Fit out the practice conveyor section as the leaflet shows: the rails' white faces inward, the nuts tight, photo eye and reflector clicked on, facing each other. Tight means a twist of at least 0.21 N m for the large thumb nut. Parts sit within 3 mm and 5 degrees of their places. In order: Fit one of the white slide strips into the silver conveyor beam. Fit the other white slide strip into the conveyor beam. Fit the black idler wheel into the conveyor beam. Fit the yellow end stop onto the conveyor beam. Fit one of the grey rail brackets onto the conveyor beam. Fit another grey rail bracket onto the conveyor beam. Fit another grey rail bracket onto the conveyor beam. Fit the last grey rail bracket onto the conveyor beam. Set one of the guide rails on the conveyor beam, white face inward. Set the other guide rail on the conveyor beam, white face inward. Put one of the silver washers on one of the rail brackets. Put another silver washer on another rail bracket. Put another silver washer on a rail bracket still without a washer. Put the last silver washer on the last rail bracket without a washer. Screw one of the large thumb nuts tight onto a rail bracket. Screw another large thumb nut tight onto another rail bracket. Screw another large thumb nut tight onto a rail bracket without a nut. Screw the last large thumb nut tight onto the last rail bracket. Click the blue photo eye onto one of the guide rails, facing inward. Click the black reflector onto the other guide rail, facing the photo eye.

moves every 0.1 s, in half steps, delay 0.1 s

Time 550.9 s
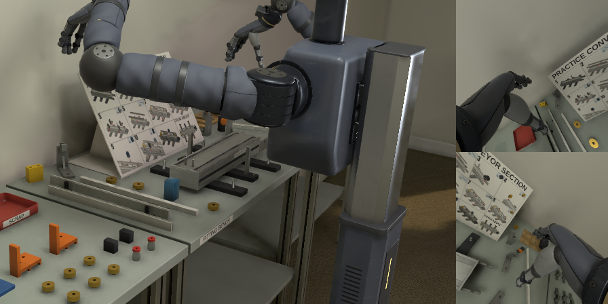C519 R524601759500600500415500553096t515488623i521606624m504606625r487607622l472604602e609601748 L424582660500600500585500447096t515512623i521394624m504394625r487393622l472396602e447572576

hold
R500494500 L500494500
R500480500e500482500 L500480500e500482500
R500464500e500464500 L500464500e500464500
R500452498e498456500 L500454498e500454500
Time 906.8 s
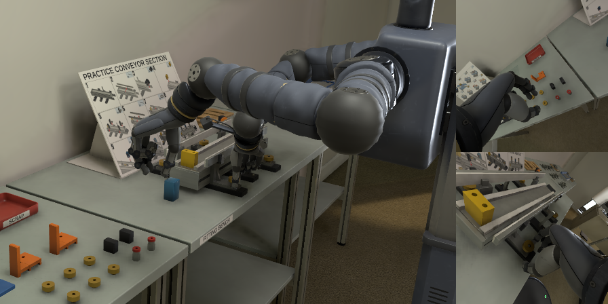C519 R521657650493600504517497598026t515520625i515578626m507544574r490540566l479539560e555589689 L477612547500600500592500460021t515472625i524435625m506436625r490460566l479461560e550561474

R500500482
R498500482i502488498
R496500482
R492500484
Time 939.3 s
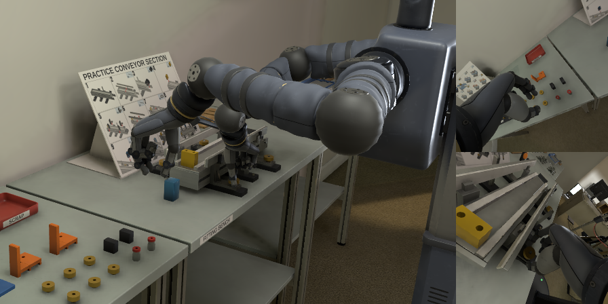C519 R519657654500600500538500593014t503527624i527567626m507545567r490541560l479541554e555587689 L477612547500600500592500460021t515472625i524435625m506436625r490460566l479461560e550561474

Rt508515499i494486497
Rt513517497i491483494r500500501
Rt515511498i493487495
Ri493487495
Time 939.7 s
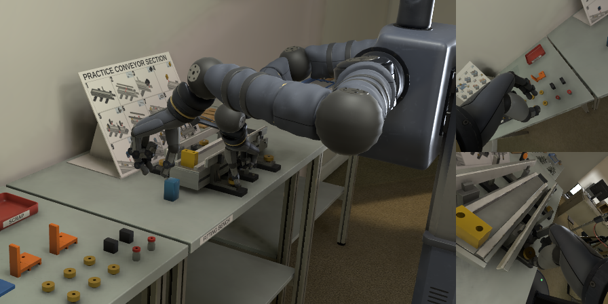C519 R519657654500600500538500593002t501535624i529560626m507545569r490541561l478541555e555587689 L477612547500600500592500460021t515472625i524435625m506436625r490460566l479461560e550561474

Rt515511498m500500501l501500501
Rt516512497i493486494
Rt517513496i493486494
Rt518514495i493485494
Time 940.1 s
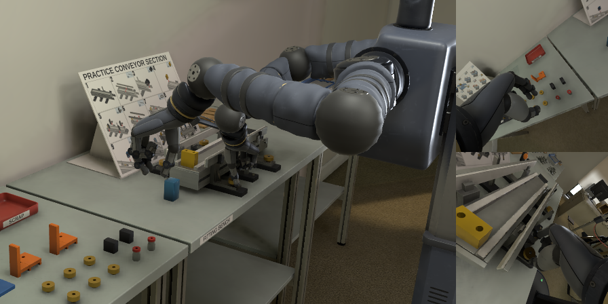C519 R519657654500600500537500593004t502534624i527561626m507545569r490541562l479541556e555587689 L477612547500600500592500460021t515472625i524435625m506436625r490460566l479461560e550561474

Rt518515495i493485494r500499501
hold
Rt519517495i496483494
Rt515497501i495502500
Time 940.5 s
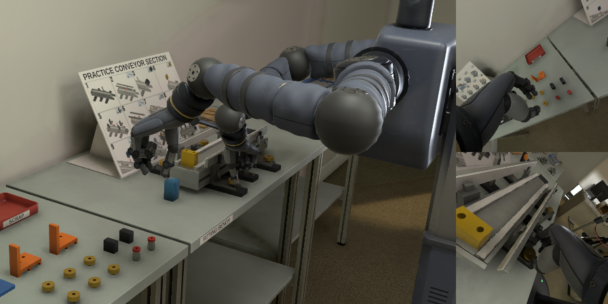C519 R518657654500600500537500593008t502531623i520563626m507545569r490541562l479541556e555587689 L477612547500600500592500460021t515472625i524435625m506436625r490460566l479461560e550561474

Rt515494501i496505500
Rt511492501i499506500
Rt502496500i503503499
Rt490500500i510500500
